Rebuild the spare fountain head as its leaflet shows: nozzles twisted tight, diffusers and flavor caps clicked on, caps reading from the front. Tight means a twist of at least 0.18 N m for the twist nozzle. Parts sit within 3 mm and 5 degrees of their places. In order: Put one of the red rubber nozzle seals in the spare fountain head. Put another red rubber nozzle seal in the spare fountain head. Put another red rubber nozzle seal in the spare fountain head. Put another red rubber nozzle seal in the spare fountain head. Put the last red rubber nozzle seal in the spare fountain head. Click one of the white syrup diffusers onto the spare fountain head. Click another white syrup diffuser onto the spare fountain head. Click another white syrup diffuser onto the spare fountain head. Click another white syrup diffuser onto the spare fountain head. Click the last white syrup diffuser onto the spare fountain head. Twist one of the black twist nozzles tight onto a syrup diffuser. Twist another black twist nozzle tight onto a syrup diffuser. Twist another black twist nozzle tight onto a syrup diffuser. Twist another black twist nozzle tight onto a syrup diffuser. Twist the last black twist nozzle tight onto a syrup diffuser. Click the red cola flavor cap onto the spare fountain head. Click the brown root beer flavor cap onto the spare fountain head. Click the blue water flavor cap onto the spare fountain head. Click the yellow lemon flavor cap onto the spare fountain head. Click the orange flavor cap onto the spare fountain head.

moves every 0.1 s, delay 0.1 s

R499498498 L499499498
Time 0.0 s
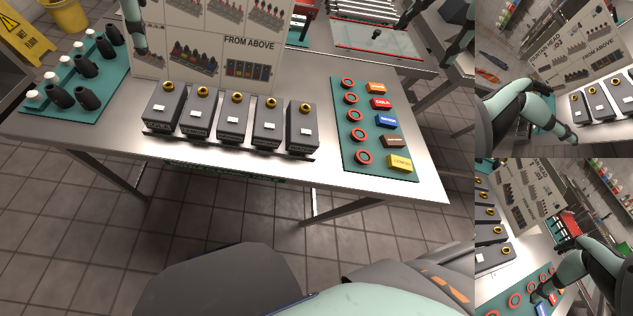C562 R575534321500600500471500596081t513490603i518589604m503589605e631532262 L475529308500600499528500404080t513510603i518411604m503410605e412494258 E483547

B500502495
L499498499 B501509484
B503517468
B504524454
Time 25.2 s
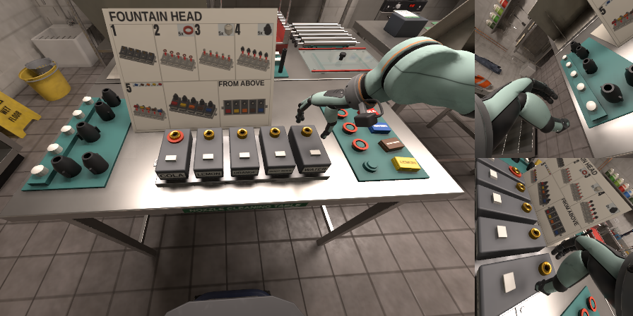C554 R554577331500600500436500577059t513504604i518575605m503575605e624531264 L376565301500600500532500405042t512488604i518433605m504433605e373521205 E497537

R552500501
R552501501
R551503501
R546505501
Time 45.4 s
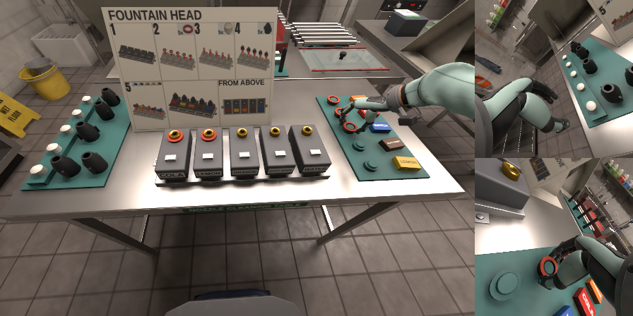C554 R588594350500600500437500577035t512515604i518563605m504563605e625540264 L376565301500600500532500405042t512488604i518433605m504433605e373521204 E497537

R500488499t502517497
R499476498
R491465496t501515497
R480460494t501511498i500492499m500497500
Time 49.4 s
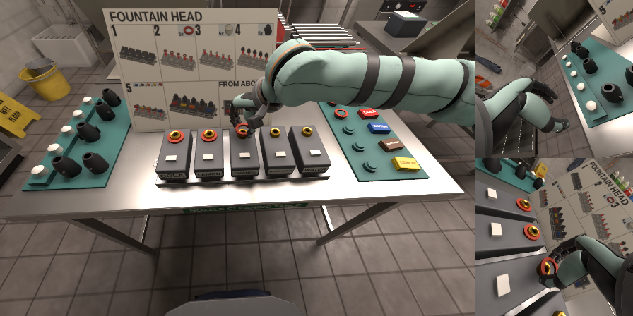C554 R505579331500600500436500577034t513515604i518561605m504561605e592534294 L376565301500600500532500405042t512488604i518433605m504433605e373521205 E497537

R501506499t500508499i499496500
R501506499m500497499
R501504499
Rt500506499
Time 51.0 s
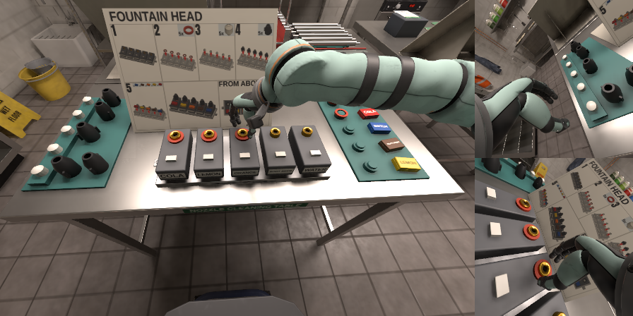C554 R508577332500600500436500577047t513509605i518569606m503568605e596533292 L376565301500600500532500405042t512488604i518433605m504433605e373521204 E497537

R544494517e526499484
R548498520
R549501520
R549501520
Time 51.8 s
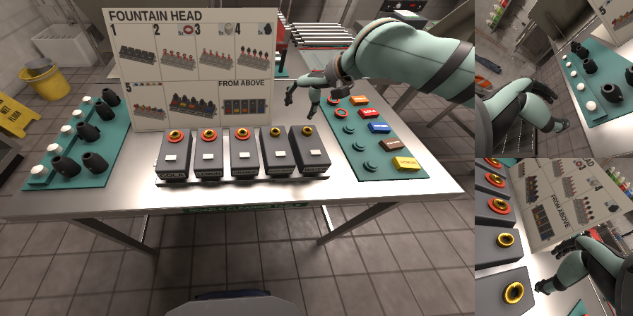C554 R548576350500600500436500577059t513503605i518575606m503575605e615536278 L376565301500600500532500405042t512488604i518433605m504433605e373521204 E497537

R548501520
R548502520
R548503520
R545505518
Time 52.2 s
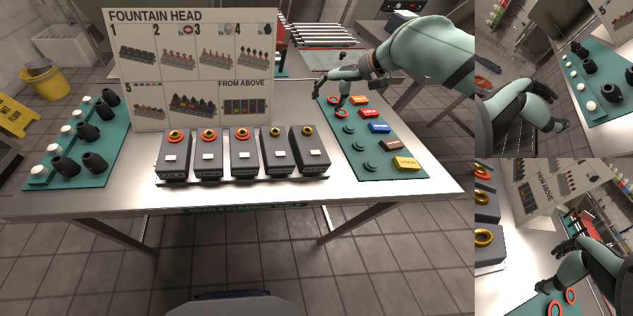C554 R570578359500600500436500577059t513503605i518575606m503575605e616539276 L376565301500600500532500405042t512488604i518433605m504433605e373521204 E497537

R541507516
R532508512e494506508
R519509507e495504506
R508508503
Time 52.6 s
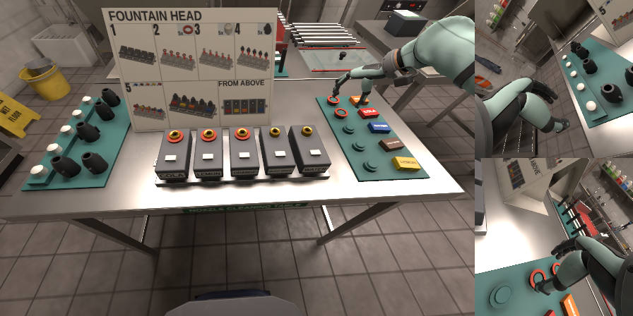C554 R586582366499600500436500577059t513503605i518575606m503575605e615541278 L376565301500600500532500405042t512488604i518433605m504433605e373521204 E497537

R503506500
R501504499
R500502499
hold
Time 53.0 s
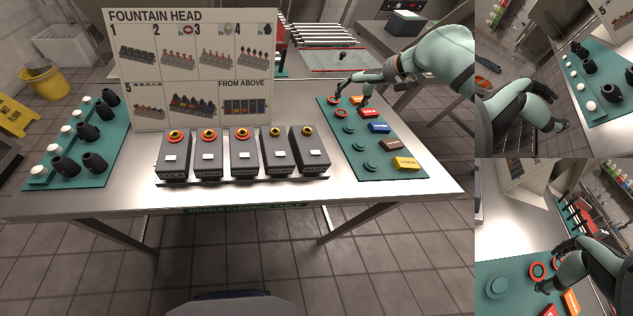C554 R587585367500600500436500577059t513503605i518575606m503575605e615542278 L376565301500600500532500405042t512488604i518433605m504433605e373521204 E497537

hold
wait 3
R499498498
hold
hold
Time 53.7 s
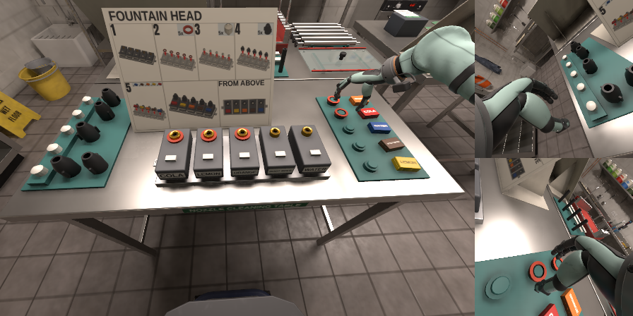C554 R587585366500600500437500577059t513503605i518575606m503575605e615542278 L376565301500600500532500405042t512488604i518433605m504433605e373521204 E497537

hold
R500507499
R500515500
R500517500
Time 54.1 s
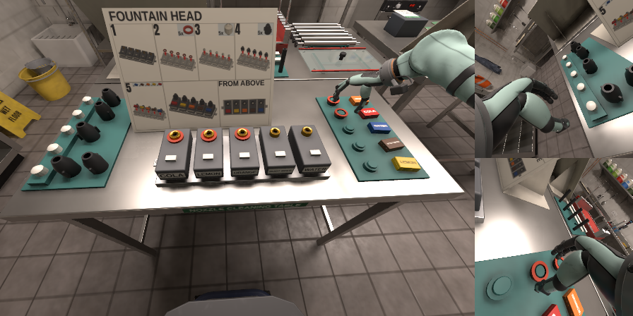C554 R587588367500600500437500577059t513503605i518575606m503575605e615544278 L376565301500600500532500405042t512488604i518433605m504433605e373521204 E497537

R500514499
R499509498
R500505498
R500501499
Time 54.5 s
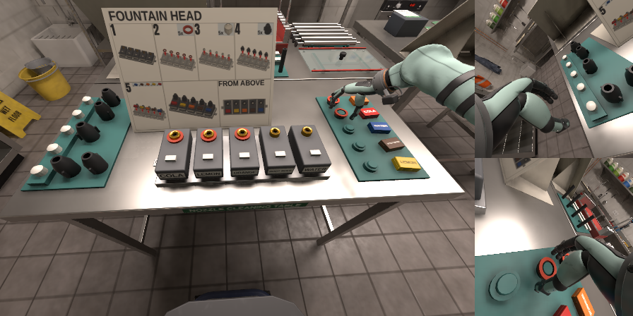C554 R586593367500600500437500577059t513503605i518575606m503575605e615546278 L376565301500600500532500405042t512488604i518433605m504433605e373521204 E497537

hold
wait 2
R500499499t500504500i500497500m500494500
Rt500510500i500491500m500489500
Rt500511500i500490500m500488500
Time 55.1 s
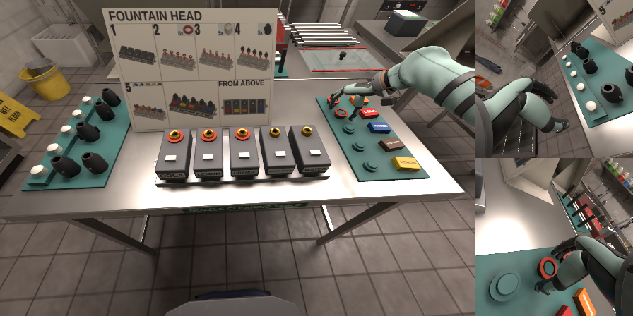C554 R586594367500600500437500577052t513506605i518572606m503570605e615547278 L376565301500600500532500405042t512488604i518433605m504433605e373521204 E497537

Rt500510500i500490500m500495500
Rt500503500i500495500m500496500
Rt500503500
Rt500505499i500494499
R500497498t501516496i500488497m500495498
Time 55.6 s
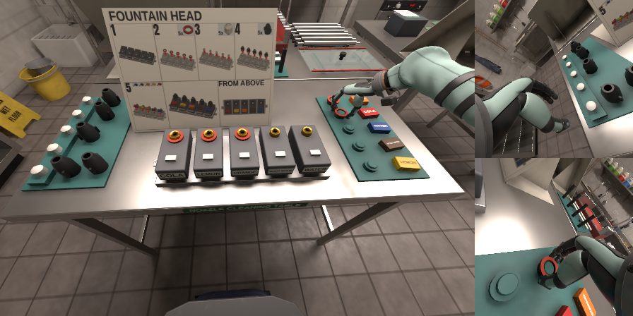C554 R586594367500600500437500577037t513514605i518564606m503563605e615547278 L376565301500600500532500405042t512488604i518433605m504433605e373521204 E497537

R500488498
R498478497t501514497i499488498m500494499
R486474491i499490498
R472475483
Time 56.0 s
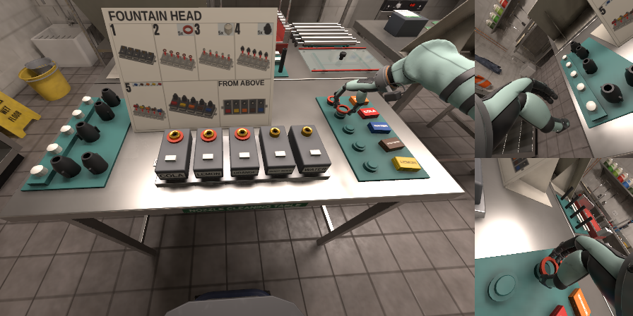C554 R585588366500600500437500577032t513516604i518561605m503561605e616543277 L376565301500600500532500405042t512488604i518433605m504433605e373521204 E497537

R463480478t501511498i500491498m501496499
R457485474t501509499i500493499m501497499
R454489473t501507499i500494499m501498499e501488497
R453491473t501506499i499495499e497489502
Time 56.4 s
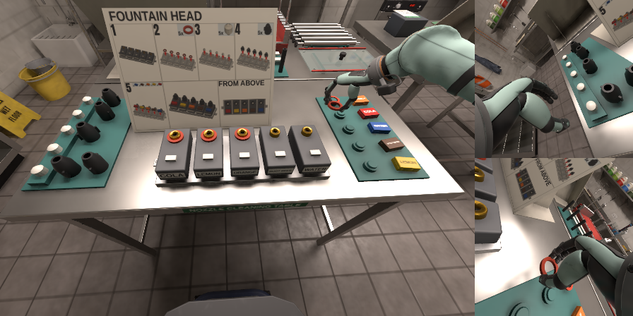C554 R568580356501600501437500577033t513515604i518561605m503561605e618537274 L376565301500600500532500405042t512488604i518433605m504433605e373521205 E497537

R453492472t501504500i499496500m500499500
R454492472t500503500i499497500
R454492472t500503500
R454492472t500503500i500498499
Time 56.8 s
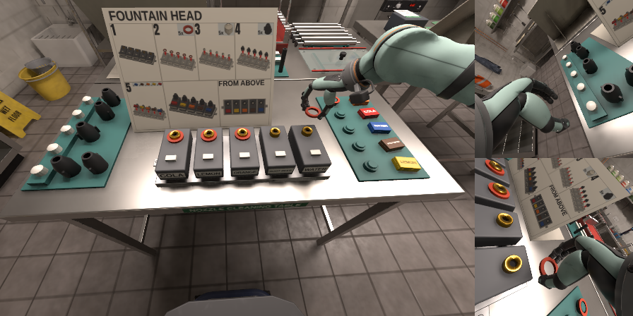C554 R548577344501600500437500578034t513514605i518561606m503561605e616534276 L376565301500600500532500405042t512488604i518433605m504433605e373521204 E497537

R457494475t500502500m500499500
R462496478m500500499
R472499483
R483502489
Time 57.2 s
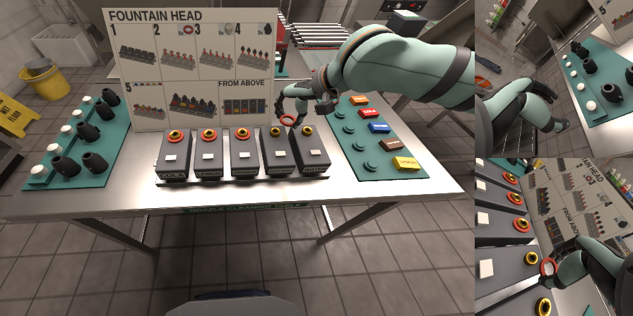C554 R530575334501600500437500577035t513514605i518561605m503561605e610532282 L376565301500600500532500405042t512488604i518433605m504433605e373521205 E497537

R493504494t500507499i500496499m500499500
R499504497500499501500t501512498i500494499m500498500
R501503499t501514498i500493499m500497500
R501501499t501512498
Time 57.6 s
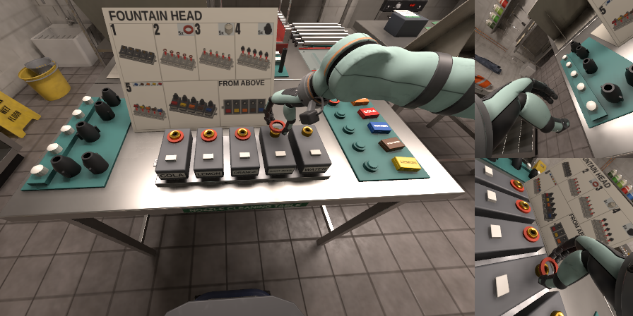C554 R526578332500600500436500577033t513515604i518561605m503561605e609534282 L376565301500600500532500405042t512488604i518433605m504433605e373521204 E497537

Rt501509499
Rt500506499i499494499
Rt500504499i499496499m500498499
Rt500503500m500498500
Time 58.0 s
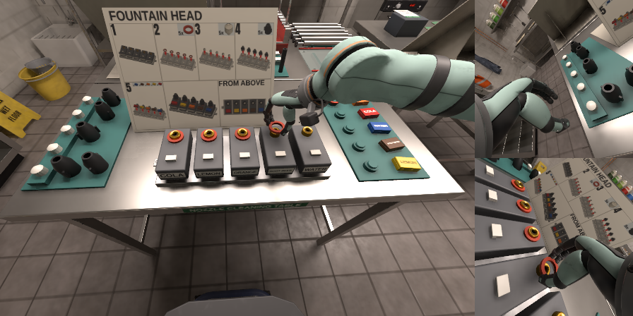C554 R526578332500600500436500577033t513515605i518561605m503561605e609534282 L376565301500600500532500405042t512488604i518433605m504433605e373521204 E497537

Rt500503500i500497500m500499500
Rt500503500i500498500
R501499499
Rt500503500
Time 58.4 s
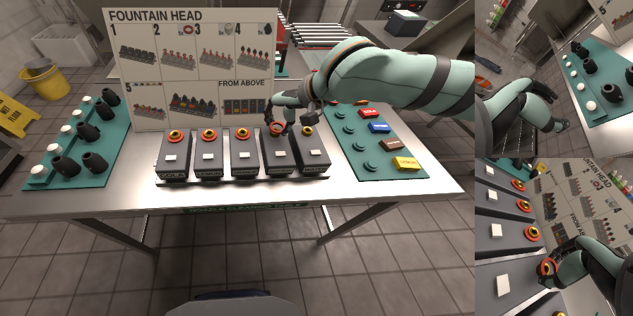C554 R527578332500600500436500577034t513514605i518561606m503561605e609534282 L376565301500600500532500405042t512488604i518433605m504433605e373521204 E497537

R501499500
Rt500502500
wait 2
R500499499
R499500499
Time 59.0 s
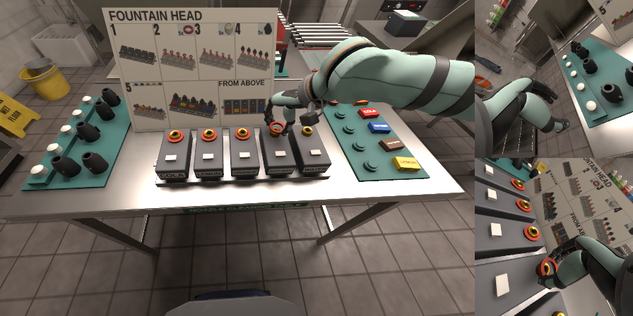C554 R526578332500600500436500577035t513514605i518561606m503561605e609534283 L376565301500600500532500405042t512488604i518433605m504433605e373521204 E497537

R499500499
R500501499i500499500
R501503499
R501506499
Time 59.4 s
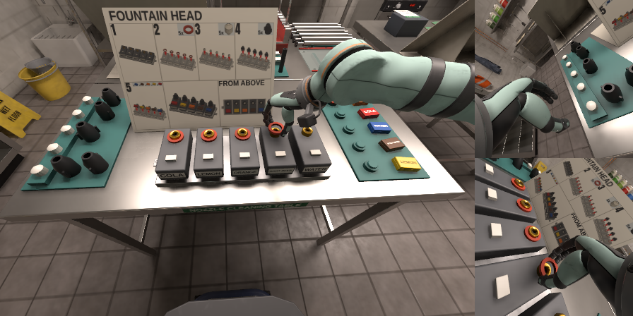C554 R526580332500600500436500577035t513514605i518561606m503561605e609535283 L376565301500600500532500405042t512488604i518433605m504433605e373521204 E497537

R500506499
R500505499
R501503499
hold
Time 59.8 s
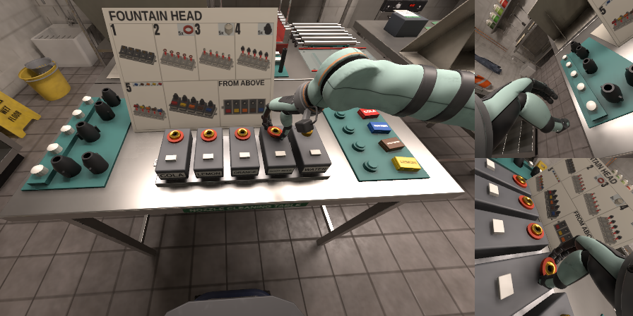C554 R526582332500600500436500577035t513514605i518561606m503561605e609536283 L376565301500600500532500405042t512488604i518433605m504433605e373521205 E497537

hold
Rt500501500m501500500
Ri500499500m501500500
Rt500499500i500501500m500501500
Rt500499500i500502500m499502500
Rt500498500i500503500m499502500
Rt500497500i500503500m500503500
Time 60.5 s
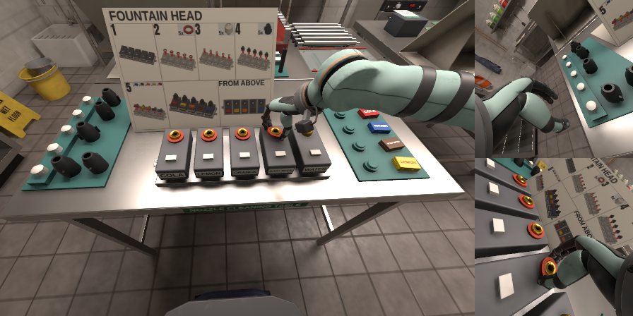C554 R526582332500600500436500577038t513513605i518563606m503563605e609536283 L376565301500600500532500405042t512488604i518433605m504433605e373521205 E497537

Rt500493500i500508500m500506500
Rt499488499i500514499m500511500
Rt499487499i499515499m500510500
Rt499492499i499511499
